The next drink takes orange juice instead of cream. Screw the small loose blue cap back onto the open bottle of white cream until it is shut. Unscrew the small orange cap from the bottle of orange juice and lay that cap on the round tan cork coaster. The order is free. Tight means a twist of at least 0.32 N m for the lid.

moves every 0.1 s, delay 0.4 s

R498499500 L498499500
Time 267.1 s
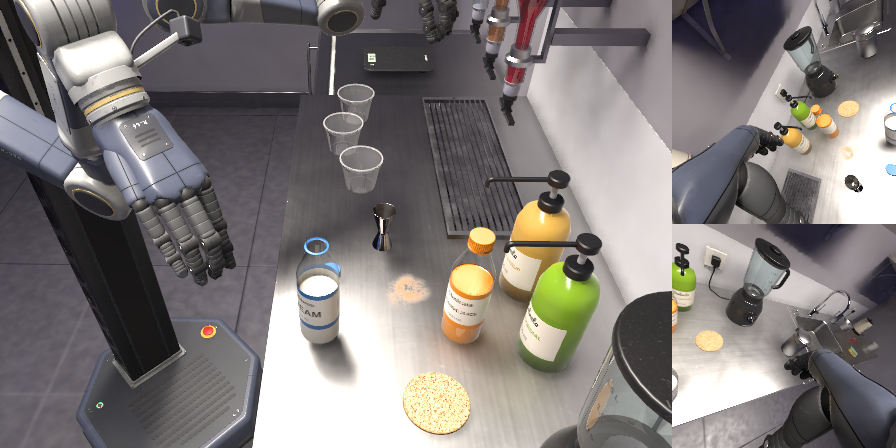C542 R462598356500600500568500427096t515488623i521606624m504606625r487607622l472604602e422614402 L527582454500600500431500573096t515512623i521394624m504394625r487393622l472396602e502596513

hold
Li501500500r500511501l500502501
Li502500500m501500500r500542494l502524507
Li502500500m502500500r502563467l506554496
Lr503551448l507561468
Lr502523457l505538455
Ll501511465
Ll500500486
Lr500500498l500499494
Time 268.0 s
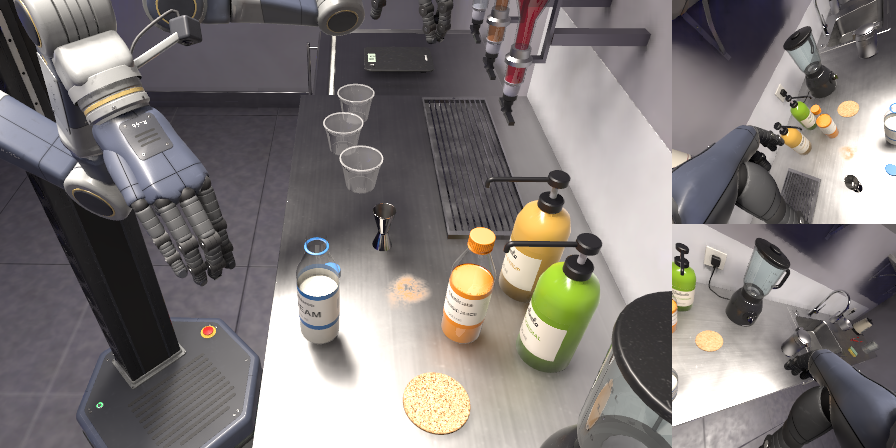C542 R462598356499600500568500427096t515488623i521606624m504606625r487607622l472604602e422614402 L527582454500600500431500573096t515512623i523395624m505394625r488438613l474424609e502596513

R498502500 L498502500r500500498
R498509500e500509500 L498508500r500500498e500509500
R498517500e500518500 L498516500r500500498e500518499
R498523500e499523500 L498522500e500524499
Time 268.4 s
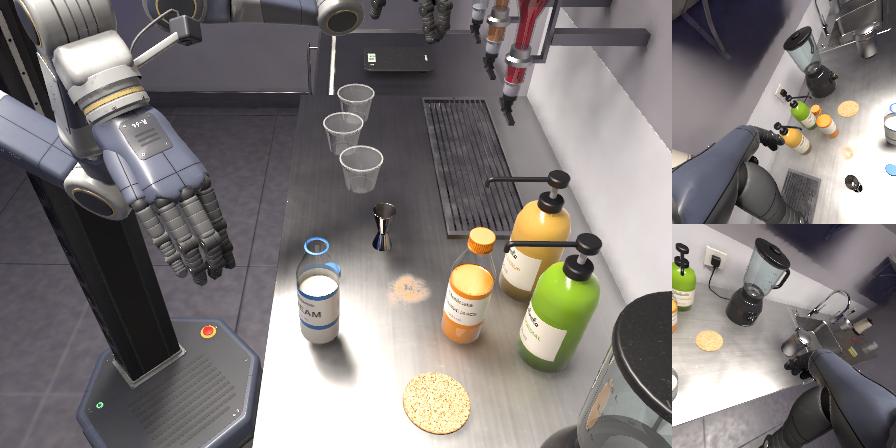C542 R462598356500600500568500427096t515488623i521606624m504606625r487607622l472604602e422614402 L527582454500600500431500573096t515512623i523394624m506394625r490461570l478462563e502596513

R499525500e498524501 L499524500r500500498e499525500
R499521500e499521501 L498521500r500499499e499522500
R498517500e500518500 L498517500r500499499e500518500
R497516500e501517499 L498516500e500517500
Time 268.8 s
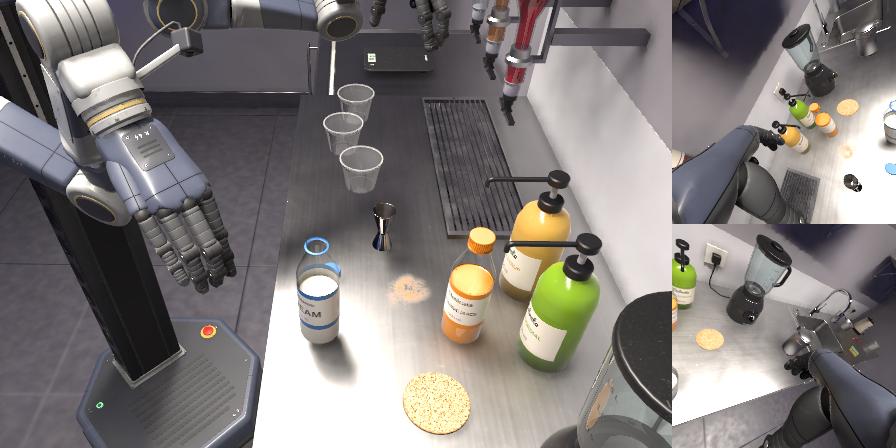C542 R461603356500600500568500427096t515488623i521606624m504606625r487607622l472604602e421618402 L527586454500600500431500573096t515512623i523394624m506394625r490461568l478461560e502600513

R498516500e501517499 L498515501e501517499
R499511500e503512498 L498510500e502513498
L498504500
L498500500
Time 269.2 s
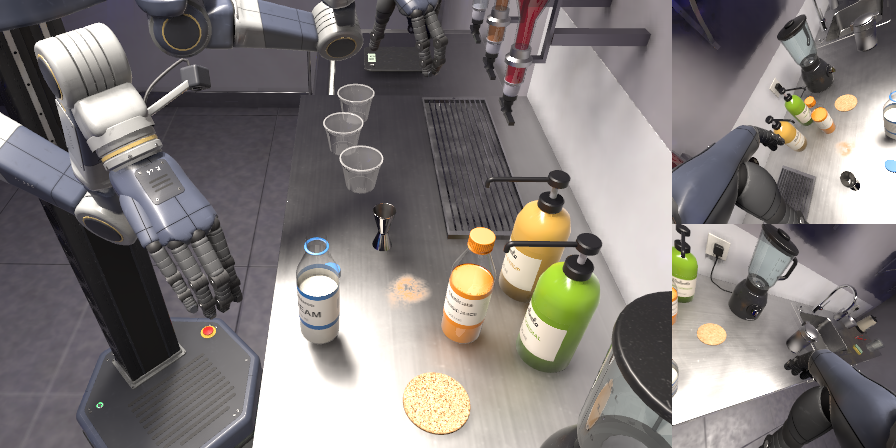C542 R462611356500600500568500427096t515488623i521606624m504606625r487607622l472604602e421628402 L527595454500600500431500573096t515512623i523394624m506394625r490460567l478461560e501609513

hold
R497500501
hold
R499502501501500499500t500501500i500499500r500497500l500498501 L497502498t500494501i500510501m500507500
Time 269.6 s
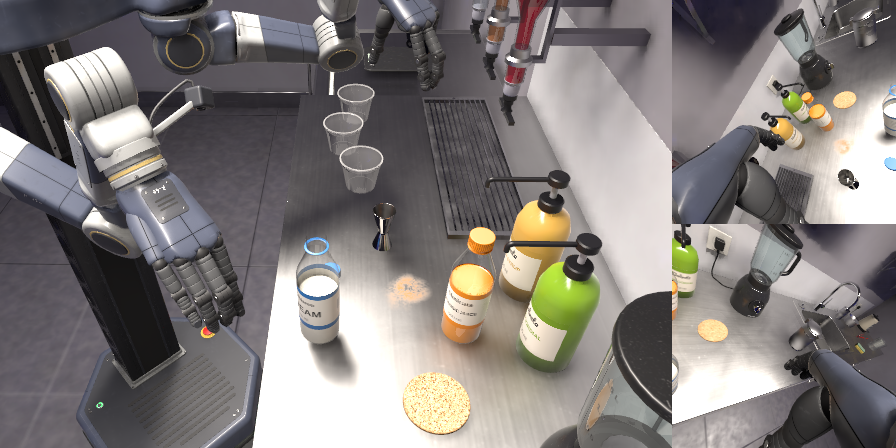C542 R462618356499600500568500427096t515488623i521606624m504606625r487607622l472604602e422633402 L527601454500600500431500573096t515512623i523394624m506394625r490460566l478461560e502615513

R501506502504500496500t500509502i500496501m500497500 L493509494t500488501i500515501m500512500e497503506
R503511505508499492500t500503501i500497501 L488519488t500488501i501513500m500512500e494505514
R505517507512499487500t500499500i500499500 L482530483t500487500i501511500m500512500e491508519
R507521509515499483500t500497499 L477539478t500488500i500505500m500512500e489507521
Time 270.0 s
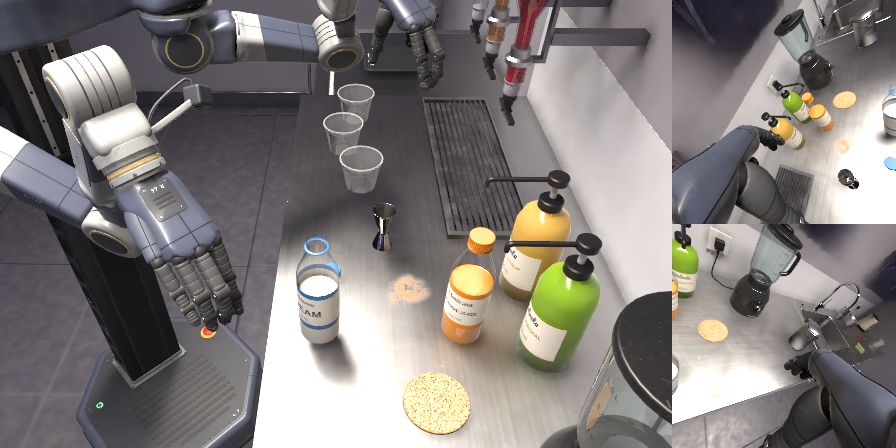C542 R461617356500600500568500427096t515488623i521606624m504606625r487607622l472604602e422633402 L527600454500600500431500573096t515512623i523394624m506394625r490460566l478461560e502614513

R508524511519498481500i500501500 L475545474t500494500i500506500m500505500e490509516
R508526512521498480500 L474548473t500496500i500503500m500505500e493520503
R509527511521498479500 L474548472t500494500i500504500m500502500r500500499l501500499e496527492
R510528511522498479500 L474548472t500499500i500501500r501500500l501500500e496529488
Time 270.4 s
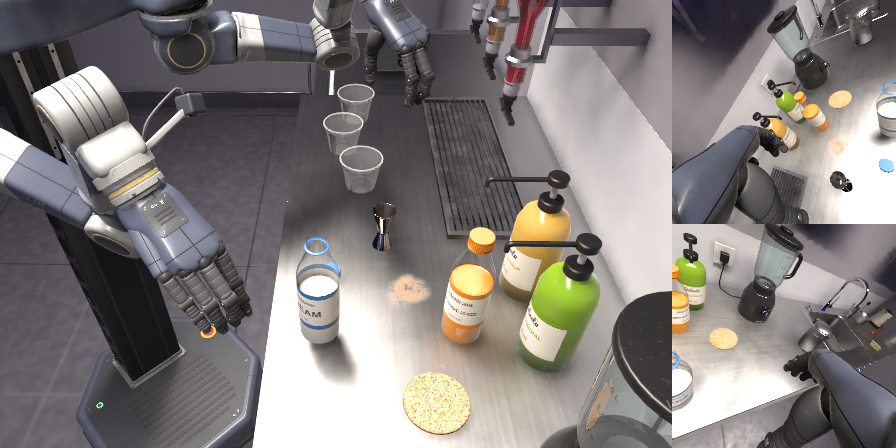C542 R464622359511599511569500428096t515492624i521602625m504603625r487604622l472602603e420637405 L523609449500600500431500573074t515498624i524411625m506408625r490460566l478461560e499616518

R510529512522498479500 L476549473t500499500r501500500e494529488
R510529513521498480500 L477549475t500501500i500499500r500500501e492529488
R511528513519499482500 L477549477r499500500e490530489
R511525513517499485500 L480547480e486534488
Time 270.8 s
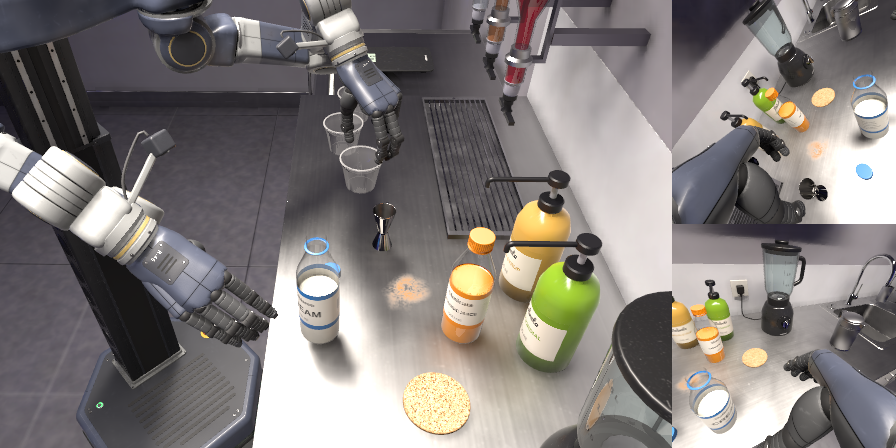C542 R470633365539583540572500430096t515491624i521604625m504603625r487604622l472602603e416645413 L512630438500600500431500573059t515490624i524417625m506416625r490460566l478461560e496624520

R511522513513499488500 L485542485
R510517512509500491500 L490536490
R508510512505500496500 L495527496
R506505510 L497517499
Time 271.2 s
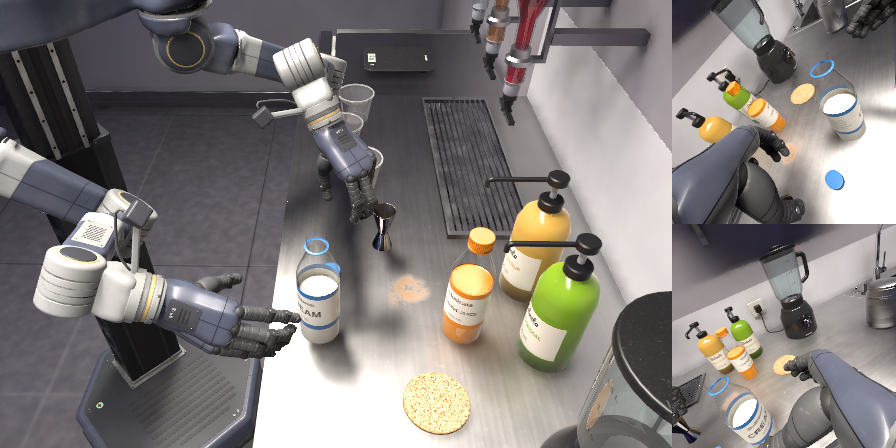C542 R476644371558552563574500432096t515490623i521603625m504603625r487604622l472602603e409654423 L502652427500600500431500573058t515489624i524417625m506416625r490460566l479461560e493636515

R502502505500500500500 L498507500
hold
hold
hold
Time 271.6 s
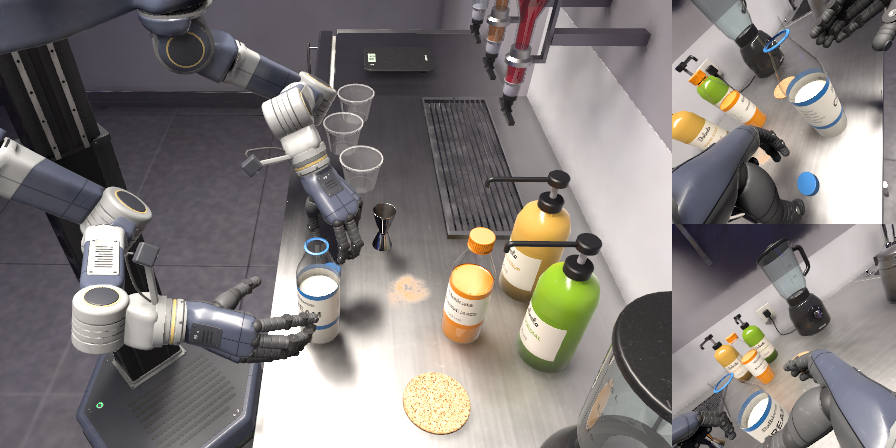C542 R481651377563534570574500433096t515490623i521603625m504603625r487604622l472602603e405657428 L498668422500600500431500573058t515489624i524417625m506416625r490460566l479461560e486647513

hold
R499499501
R498498501 L498499501
hold
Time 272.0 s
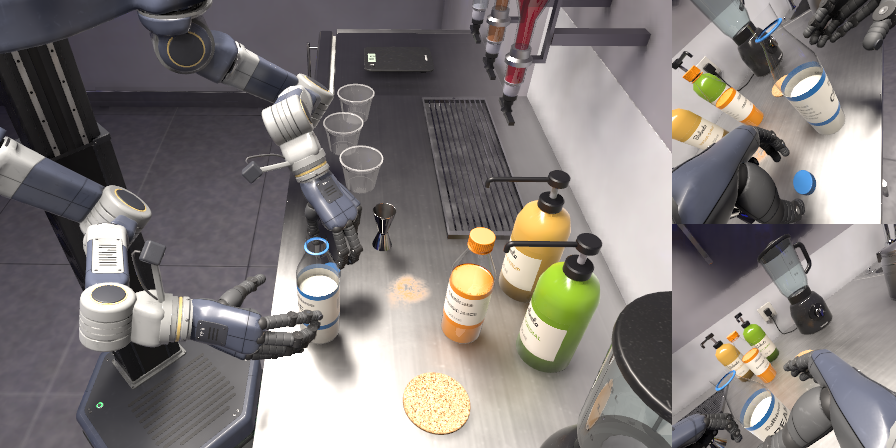C542 R482652378563534570574500433096t515490623i521603625m504603625r487604622l472602603e404657429 L498670422500600500431500573058t515489624i524417625m506416625r490460566l479461560e485648514

hold
hold
R503502505 L499504500
R509505512 L499510501
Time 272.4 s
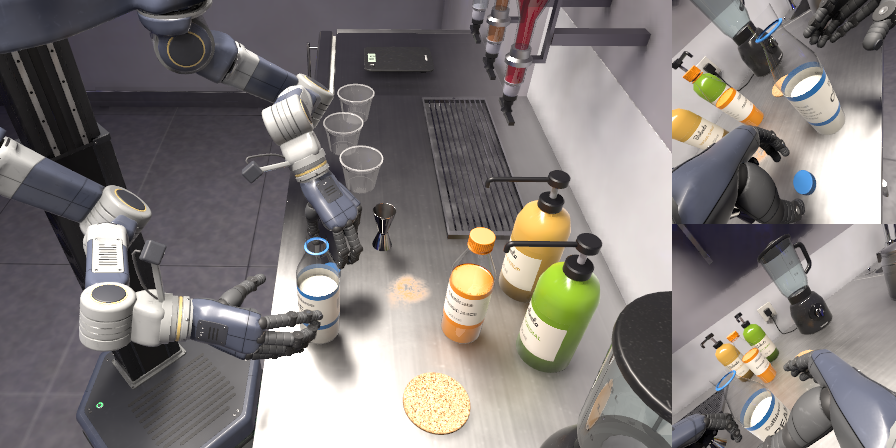C542 R482652378563534570574500433096t515490623i521603625m504603625r487604622l472602603e404657429 L498670422500600500431500573058t515489624i524417625m506416625r490460566l479461560e485648514

R516509519 L500515501
R521511524 L500517501e492505506
R521512525 L499517500e493504505
R518510522 L499515500e493505504
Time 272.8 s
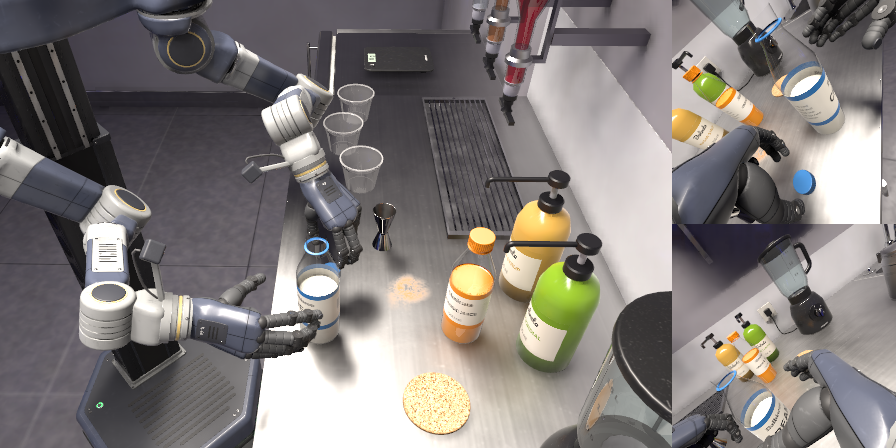C542 R483652379563534570574500433096t515490623i521603625m504603625r487604622l472602603e404657430 L498671422500600500431500573058t515489624i524417625m506416625r490460566l479461560e485649514

R513507517 L499513500e494505503
R509505512 L499509500
R504502506 L498505500
hold
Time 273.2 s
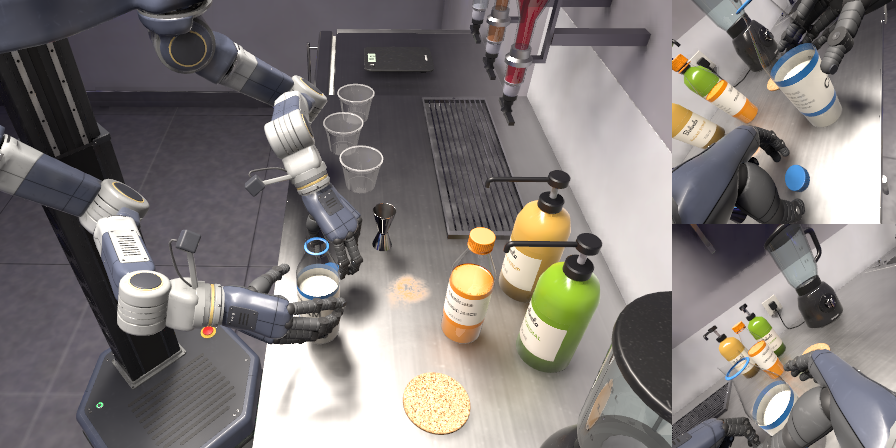C542 R491657388563534570574500433096t515490623i521603625m504603625r487604622l472602603e402658435 L498678422500600500431500573058t515489624i524417625m506416625r490460566l479461560e481651516

hold
hold
Rt500512501i500493500m500492500r500492500l500496502 Lt500492500i500508500m500508500
Rt500515501i500489500m500488500r500488500l500493503 Lt500488500i500512500m500512500
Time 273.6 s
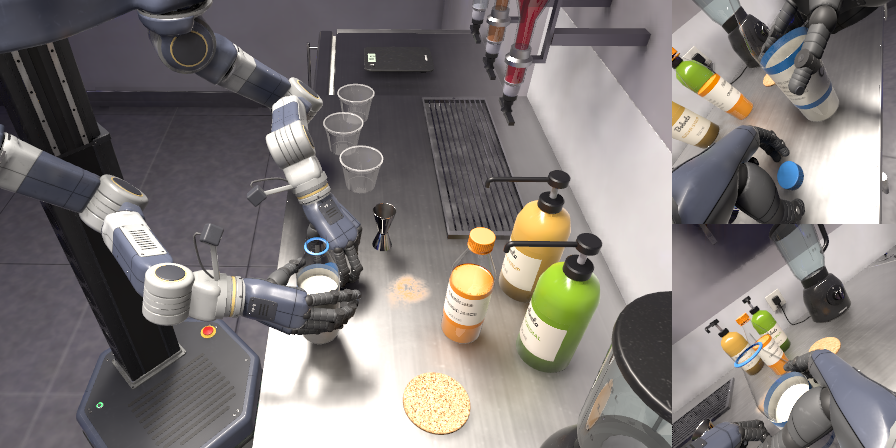C542 R496659394563534570574500433096t515490623i521603625m504603625r487604622l472602603e401658438 L498683422500600500431500573058t515489624i524417625m506416625r490460566l479461560e479653517

Rt500514501i500489500m500488500r500488500 Lt500489500i500512500m501512500
Rt500511500i500489500m500488500r500488500l501495503 Lt500490500i500512500m501512500
Rt500512500i500488500m500488500r500488500l501490503 Lt500490500i500512500m500512500
Rt500512500i500489500m500488500r500488500l501482503 Lt500497500i500501500m500506500
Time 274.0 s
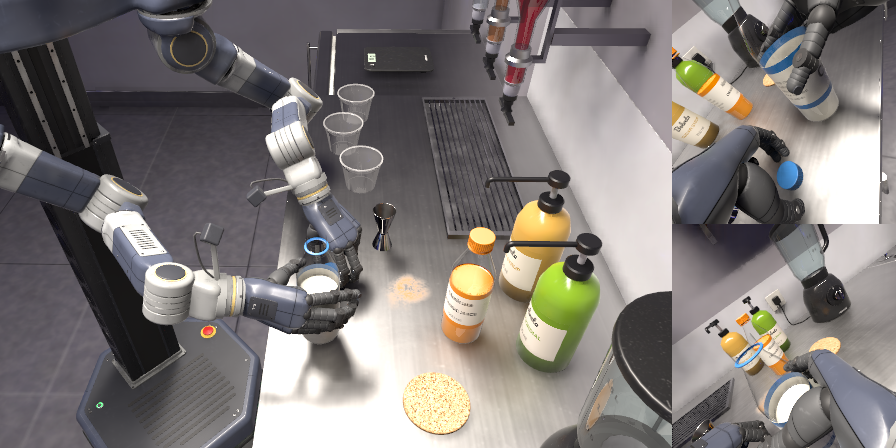C542 R496659394563534570574500433093t515493624i521601626m504601625r487602622l472601604e401658438 L498683422500600500431500573055t515488624i524418625m506418625r490460566l479461560e479653517

Rt500510500i500489500m500488500r500488500l500484501 Lt501493498i499503498m500502498l500500499
Rt500497500i500488500m500488500r500501500l500488500 Lt502480494i498508497m499506496r500500497l500500498
Rt500510498i500497499m500500499r500499499l500501500 Lt503469489i498515496m499512494l501500497
Rt501526495i500495498m500500498r500498499l501499500 Lt503468488i498516495m499514494r500500497
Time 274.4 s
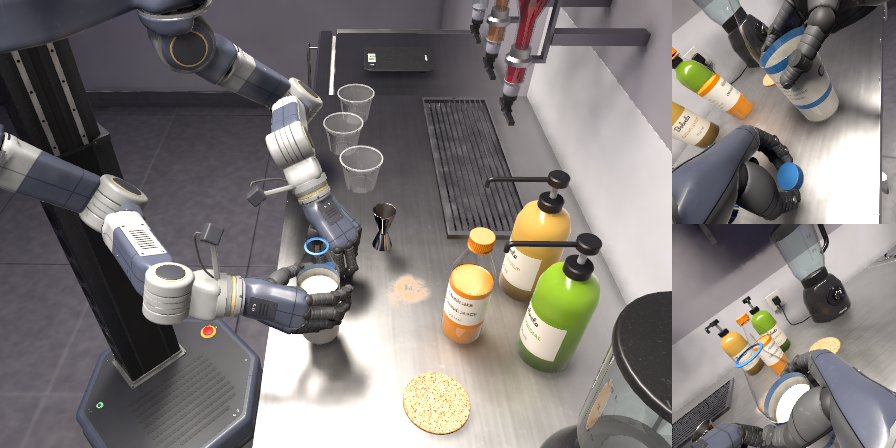C542 R496659394563534570574500433059t515511625i521585626m504585625r488585622l472592608e401658438 L498682422500600500431500573030t515477625i524432626m507433626r490460566l479461560e479653517

Rt502538491i500492498m500498498r500496499 Li498519495m500516494r500500497l501500497
Rt501531493i499488498m500493498r501495500l501498500 Li497519494r500500497
Rt500531492i499483497m500488498l501496501 Lr500500497l500500498
Lr500500497l500500498
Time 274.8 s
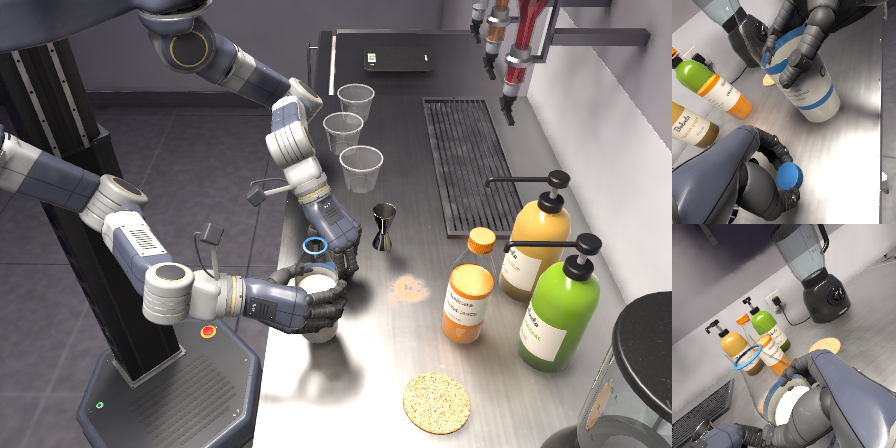C542 R496659394563534570574500433050t515510625i521573625m504576626r487581622l472580609e401658438 L498683422500600500431500573027t515475624i524432625m506433625r490460564l479461558e479653517

Ri500484497
Rr500494499l501498500 Lr500499497l500499498
hold
L499494500
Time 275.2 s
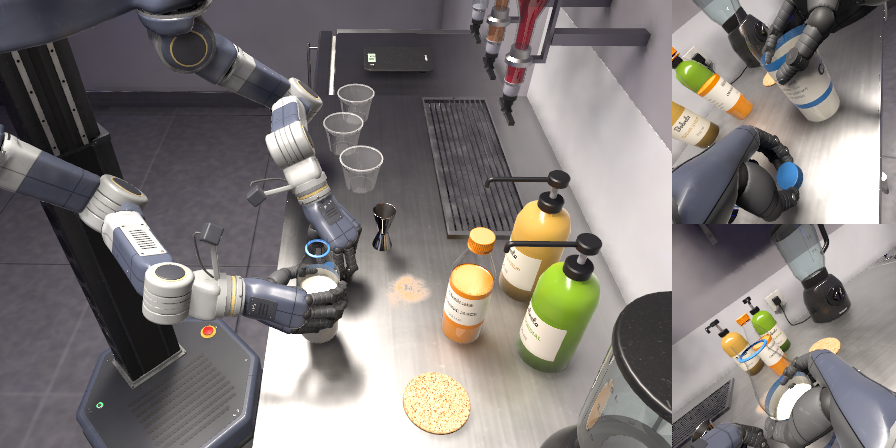C542 R496659394563534570574500433045t517517624i521575625m504578625r488582622l472583609e401658438 L498683422500600500431500573027t515475624i524433626m507433625r490460561l479461555e479653517

L499485500r500499499l500499499
L498471499499498499500
Rt499531492l502497500 L497458498498495499500e519488487
L495448495496491500500t504469489r500499499l500499499e525483479
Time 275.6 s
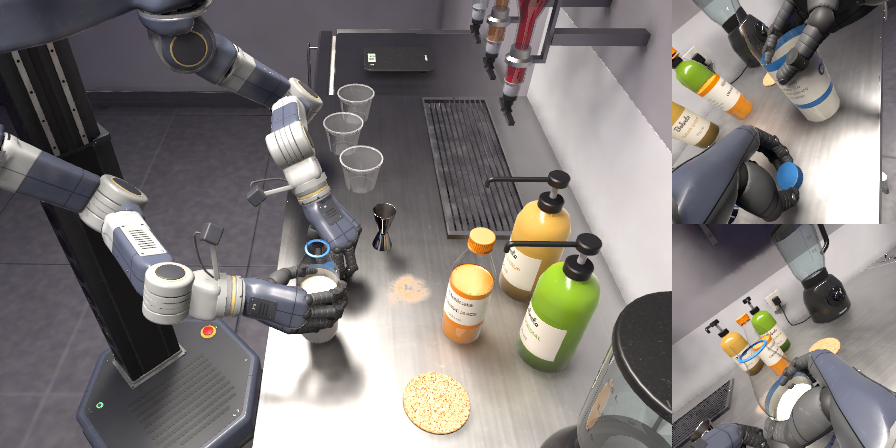C542 R496659394563534570574500433044t517517624i521575625m504578625r487582621l472582609e401658438 L498683422500600500431500573027t515475624i524433626m506433625r490460558l478460553e479653517

L494442491494488500500e529479470
L494440487494486499500e530475461
L494441484494485498500r499499499e529470453
L494444479493485498500e530456453
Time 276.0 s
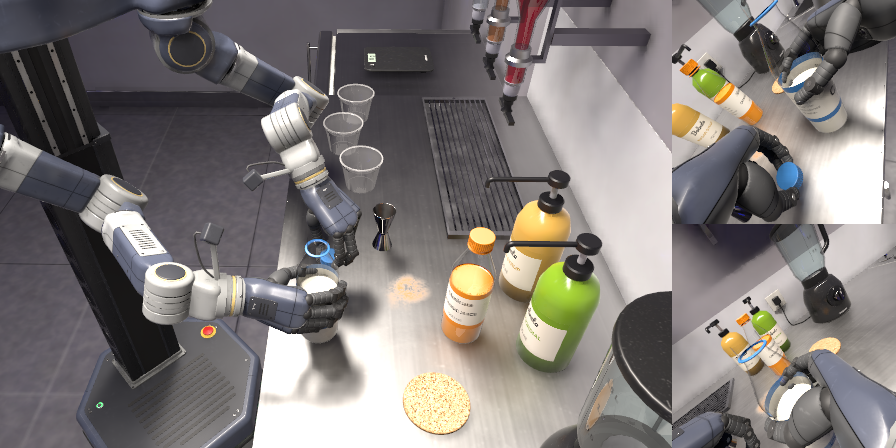C542 R496659394563534570574500433044t517517624i521575625m504578625r487582621l473582609e401658438 L498671422501600498429502570027t515475624i524433626m506433625r490459557l478459552e484649514

L495447473493485497500e530437457
Rt498531492 L495452468494486497500e522427461
L494462464495488498500e511431463
Re503498500 L492476465496491498500e502446467
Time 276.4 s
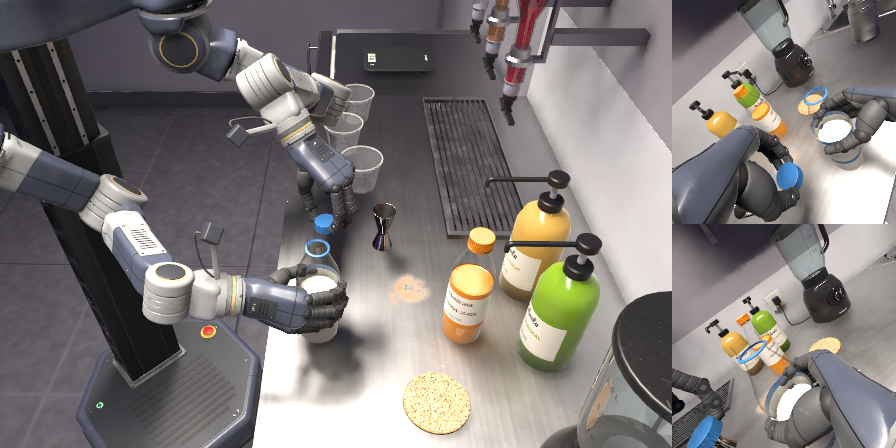C542 R496659394563534570574500433044t516517624i521575625m504578625r487582621l473582609e401657438 L496645416503599489416509554027t515475624i524433626m506433625r490458556l478458551e496639498

L491490470497493498500e497464472
L493501479498496499500e496479482
L495509490499498499500e498490493
L497509498e500499499
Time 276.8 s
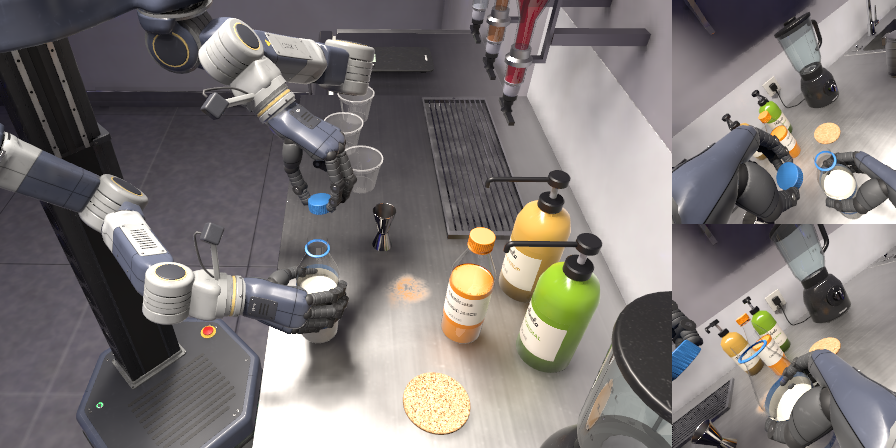C542 R496659394563534570574500433044t516517624i521575625m504578625r487582621l473582609e401658438 L494625402510598482407516534027t515475624i524433626m506433625r490457555l478458551e506610480

Le500500500
hold
L498500500
hold
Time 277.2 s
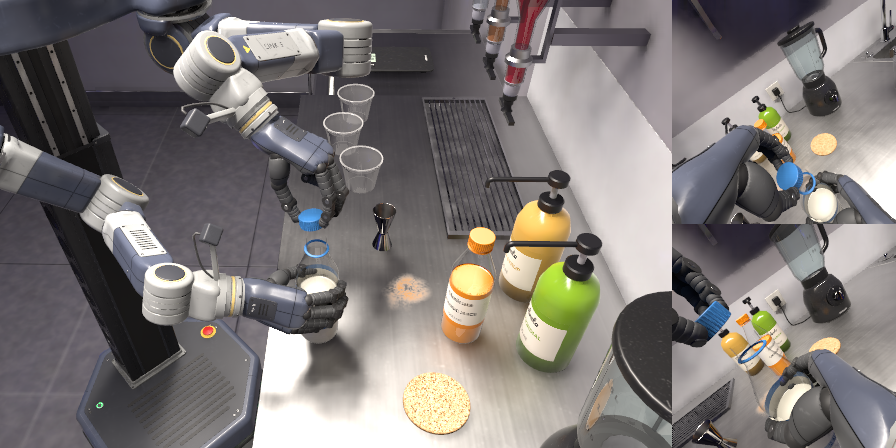C542 R496659394563534570574500433044t516517624i521575625m504578625r487582621l473582609e401658438 L492625393513597480405519527027t515475624i524433626m506433625r490458555l478458551e504599471

hold
Rt497531492m501489497l501496501
L499501499
L499504499e500499501
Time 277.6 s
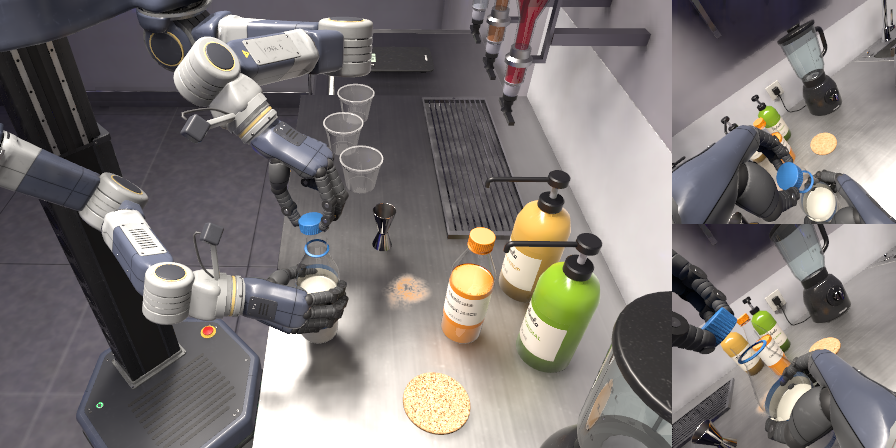C542 R496659394563534570574500433044t516517624i521575625m504578625r487582621l473583609e401657438 L492626393514597480406519527027t515475624i524433626m506433625r490458555l478458551e504599471

Rl502498500 L500505499e500497502
L500504499e500497501
L500504499e500497501
L499505499e500495502
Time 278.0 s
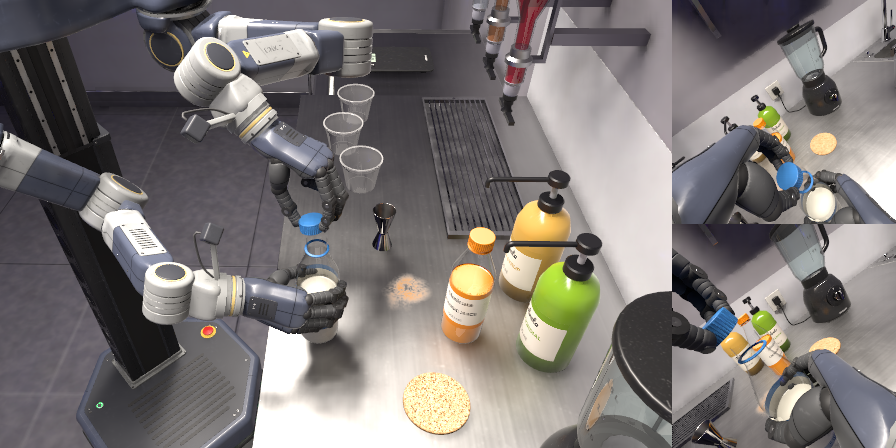C542 R496659394563534570574500433044t516517624i521575625m504578625r487582621l473583609e401657438 L492626393513597479406519527027t515475624i524433626m506433625r490458555l478458551e505599471

L499504500e500496502
L499502500
L499501499
L500500498
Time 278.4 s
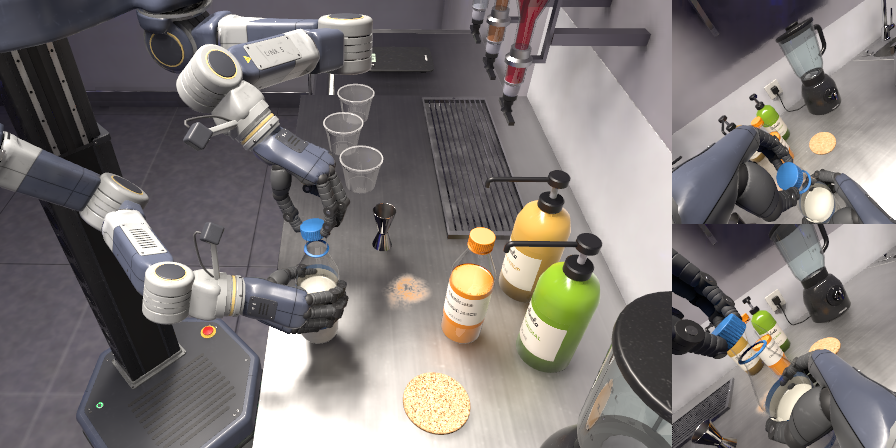C542 R496659394563534570574500433044t515517624i521575625m505578625r487582621l473583609e401657438 L492628392513597479406519527027t515475624i524433626m506433625r490458555l478458551e505597472

L501499496
L501500496501500501500
L501500496502500502500
L501500496503500502500
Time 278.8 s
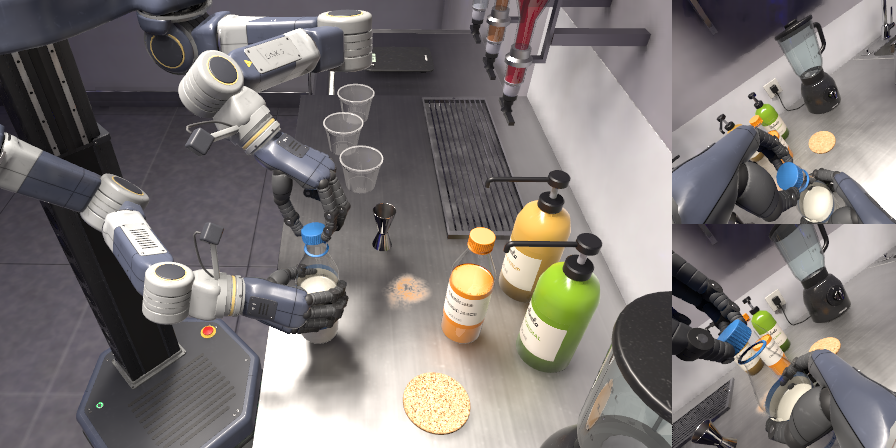C542 R496659394563534570574500433044t515517624i521575625m505578625r487582621l473583609e401657438 L493630392514597479406519527027t515475624i524433626m506433625r490458555l478458551e505596473

L501500496506500503500
L500501497509500505500
L500502497509500506500
L500503498509500506500e497491492
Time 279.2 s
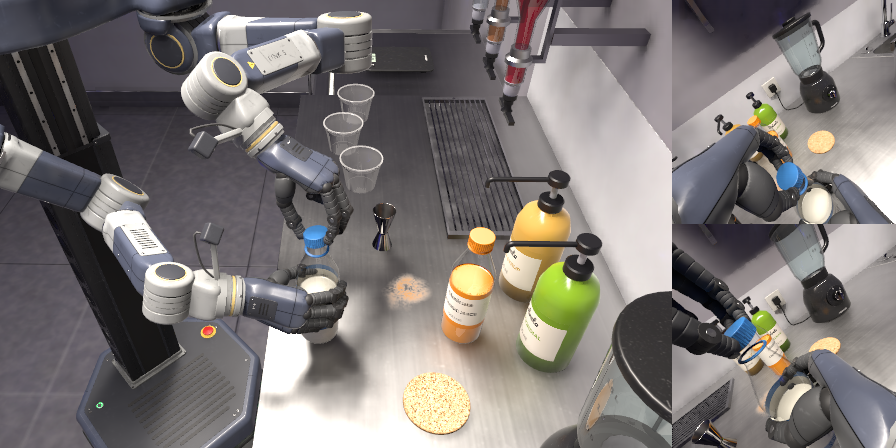C542 R496659393563534570574501433044t515517624i521575625m505578625r487582621l473583609e401657438 L493630390512597481405517527027t515475624i524433625m506434625r490458555l478458551e504597472

L499503500507500504500e497486495
L498502501504500502500e498489498
L498501501e499495500
hold
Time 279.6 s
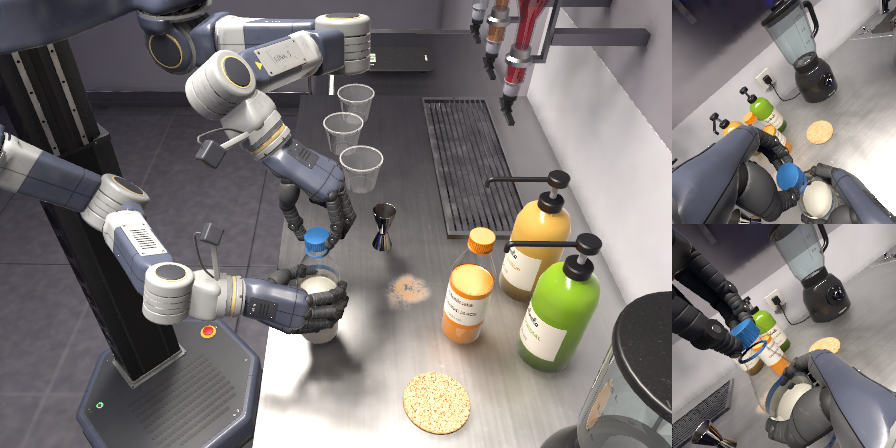C542 R496659393563534570574501433044t515517624i521575625m505578625r487582621l473583609e401657438 L494631389505600492404507529027t515475624i524433625m506434625r490458555l478458551e503596468

hold
hold
L499501500500504500500
L498501500500513500500
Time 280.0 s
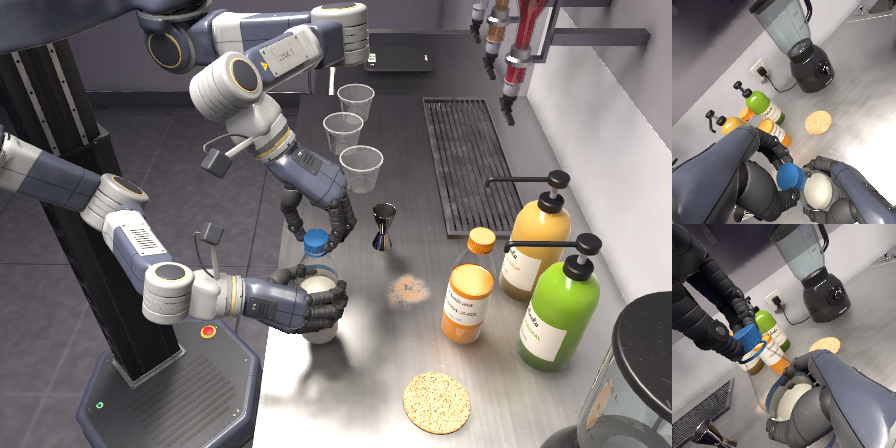C542 R496659394563534570574500433044t515517624i521575625m505578625r487582621l473583609e401657438 L493632390500600500404501529027t515475624i524433625m506434625r490458555l478458551e503591467

L499501501500524500500
L499501501500536500500
Rt499530493i500486498r501494499l500497501 L499501501500545500500
L499501500500548500500
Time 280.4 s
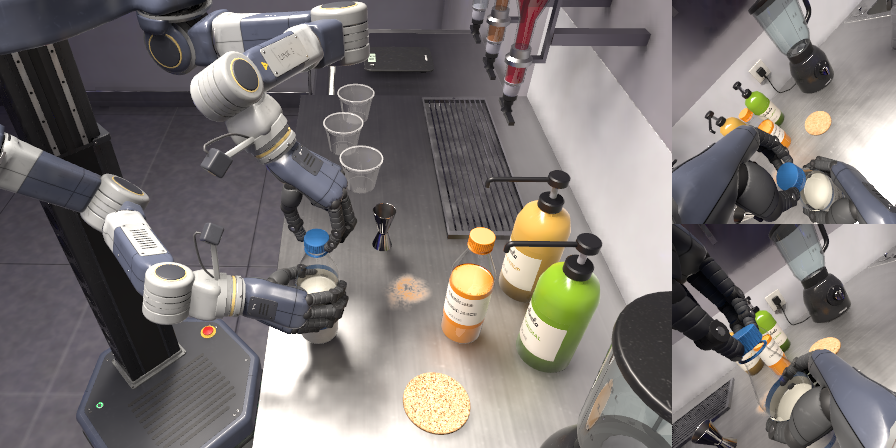C542 R496659394563534570574500433044t515517624i521575625m505578625r487582621l473583609e401657438 L494632390500600500405500531027t515475624i524433625m506434625r490457555l478458551e503591468

L499501500500547500500
L498501500500547500500
L499501500500548500500
Rt499531492i499487498l501498500 L499501500499548500500
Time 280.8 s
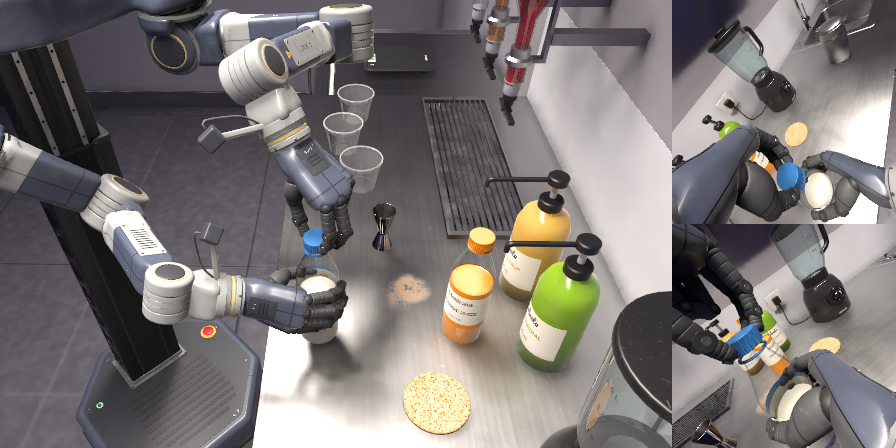C542 R496659394563534570574500433044t515517624i521574625m505578625r487582621l473583609e401657438 L494632390500600500431500573027t516475624i524433625m506434625r490457555l478458551e506597480

L499502500499547500500
L499502500500547500500
L498501500500548500500
L498501500500548500500
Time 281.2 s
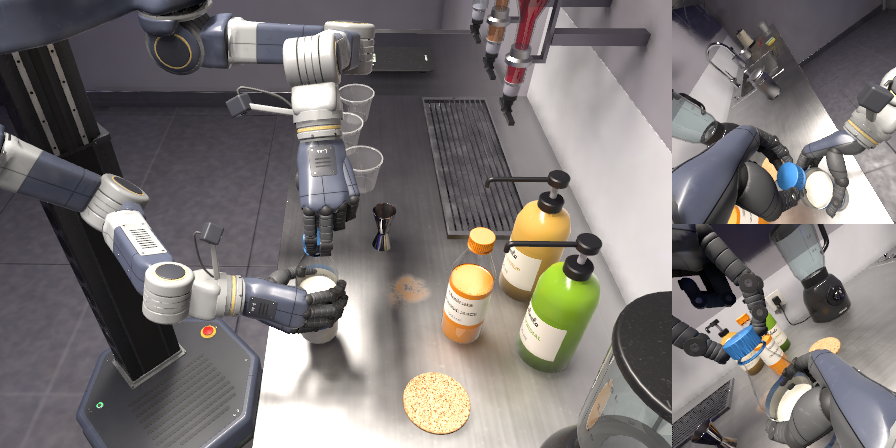C542 R496659394563534570574500433044t515517624i522574625m505577625r488582621l473583609e401657438 L494632390500600501495499600027t516475624i524433625m506434625r490457555l478458551e506607487

L499502500500548499500
L499502500500548499500
L499501501500544500500
Rt500531493 L498501501500539500500
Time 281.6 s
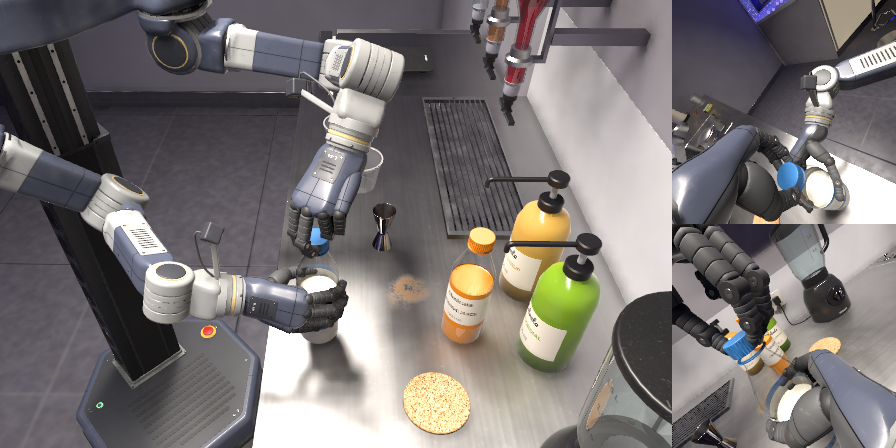C542 R496659394563534570574500433044t515517624i521574625m505577625r488582621l473584609e401657438 L494632390500600500561500579027t516475624i524433625m506434625r490457555l478458551e505612477

L499501501500527499500
L499501501501512499500
Lt501468488m499514494r500499500
L500501501500501500500
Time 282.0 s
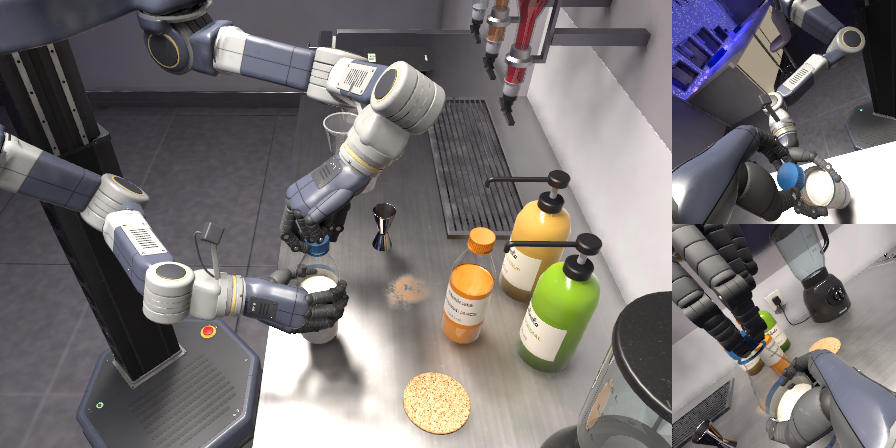C542 R496659394563534570574500433044t515517624i521574625m505577625r488582621l473584609e401657438 L494632389499600499598501522026t516475624i524433625m506434625r490458555l478458551e501607460

hold
hold
L498499500
hold
